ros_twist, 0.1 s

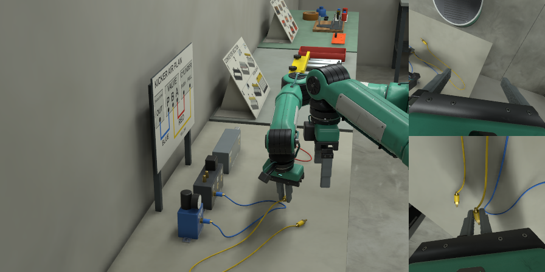R 506 -44 82, -11 -22 -97, 90 -44 0, 12. L 455 299 345, 0 0 -100, 0 100 0, 110. Base. Camera 632 1483 936, 7 -92 -39, -100 -7 -2

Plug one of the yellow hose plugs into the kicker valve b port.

right_twist: {linear: {x: 0.105, y: -0.089, z: 0.009}, angular: {x: 0.02, y: -0.05, z: 1.40}}
right_gripper: {position: 0.000}
left_twist: {linear: {x: 0.000, y: 0.000, z: 0.000}, angular: {x: 0.00, y: 0.00, z: 0.00}}
left_gripper: {position: 0.110}
cmd_vel: {linear: {x: 0.000, y: 0.000}, angular: {z: 0.00}}
